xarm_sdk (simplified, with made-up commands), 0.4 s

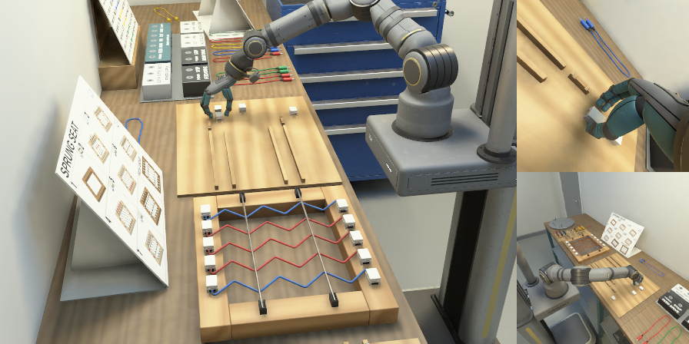R 556 -239 27, 0 0 -100, 100 0 0, 31, tips 13 18 104, 20 61 105, 5 61 105. Base. Camera 621 1302 743, -10 -86 -51, -99 12 -2
arm.set_servo_cartesian([556.0, -238.9, 27.4, 179.8, 0.1, 90.1])
arm.set_gripper_position(324)
arm.move_thumb(12.9, 18.0, 104.3)
arm.move_index(19.8, 61.3, 105.0)
arm.move_middle(5.2, 61.4, 104.9)
base.move(0.0, 0.0, 0.0)

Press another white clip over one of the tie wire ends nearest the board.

arm.set_servo_cartesian([555.7, -239.0, 24.6, 179.8, 0.2, 90.1])
arm.set_gripper_position(325)
arm.move_thumb(12.8, 17.8, 104.3)
arm.move_index(20.6, 60.9, 105.2)
arm.move_middle(5.2, 61.6, 105.0)
